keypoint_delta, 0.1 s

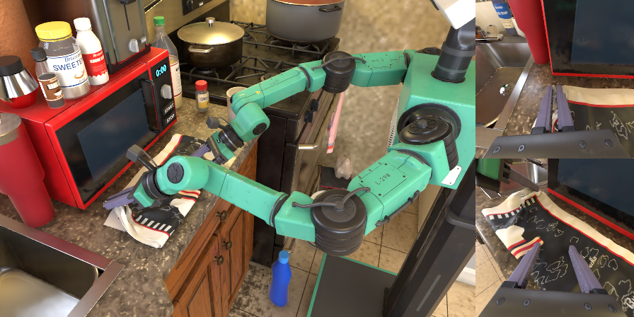R -136 605 690, -77 57 -27, -33 0 94, 59. L -286 569 555, -82 55 19, 23 0 97, 7. Camera 622, 0 62 78, 100 0 0

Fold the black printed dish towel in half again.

R500501500499500500499500500 L502502503497500489501500497
